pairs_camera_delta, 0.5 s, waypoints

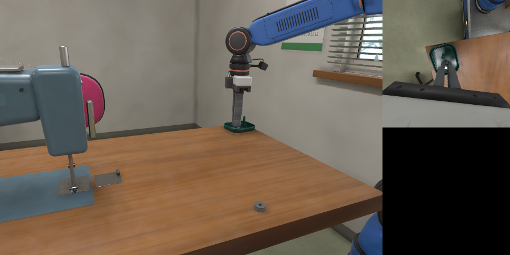R 158 -18 961, -1 95 30, 9 30 -95, 9. Camera 299, 2 -95 -30

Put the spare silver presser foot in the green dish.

position x=+0 y=-6 z=-2 rotation rx=+0.1 ry=+0.0 rz=+0.2 grip=+11
